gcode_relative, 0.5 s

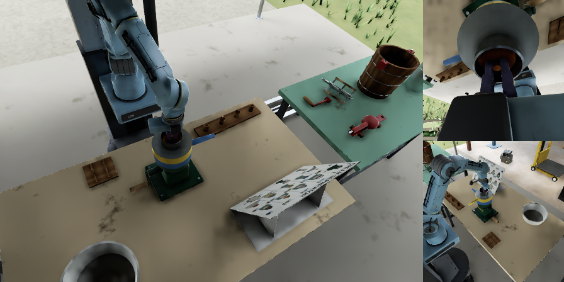R 542 17 282, 0 0 -100, -22 -98 0, 11. Base. Camera 1032 -191 973, -48 36 -80, 50 86 9

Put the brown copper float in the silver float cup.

G91 G1 X-0.2 Y0.1 Z-2.8 A0.0 B0.0 C0.0 S25.5
